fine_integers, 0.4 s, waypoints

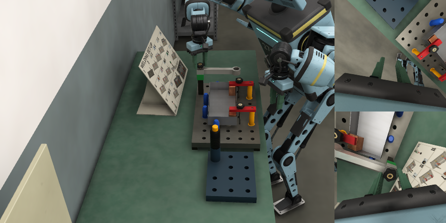R 479 -65 201, 1 0 -100, 100 6 1, 39. L 391 399 237, 1 0 -100, 0 -100 0, 31. Base. Camera 1217 1446 1165, -28 -76 -59, -92 39 -7
47853,-6469,20065,21430,22849,37,3941,39112,39919,23678,-31387,44,-92,3145,0,0,0

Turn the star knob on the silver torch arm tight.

47779,-6588,20093,21872,22384,93,4347,39126,39924,23679,-31389,43,-94,3145,-1,-3,-1
